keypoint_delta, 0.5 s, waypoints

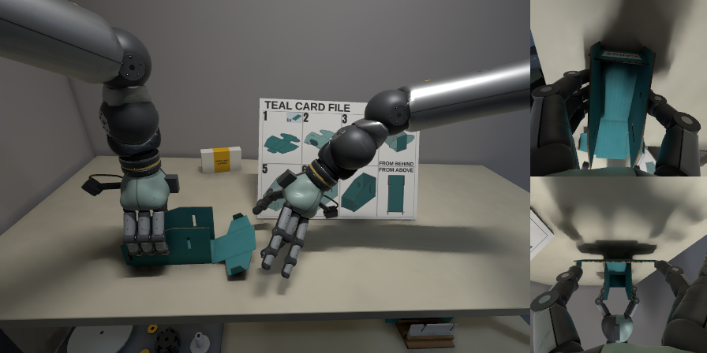R 15 346 371, -63 78 -7, 17 5 -98, 99, tips 0 -59 145, 23 103 129, 0 58 147, -23 103 129. L -193 355 352, 0 100 -1, -11 1 99, 59, tips 0 38 144, 23 -38 147, 0 -38 147, -23 -39 147. Base. Camera 409, 3 52 86, 100 -6 0

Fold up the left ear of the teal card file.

R510531500490490507475479496t500500500i500500500m500501500r500500500 L501504499501499486498499516t500482497i500513498m500511498r500507500 B500500500
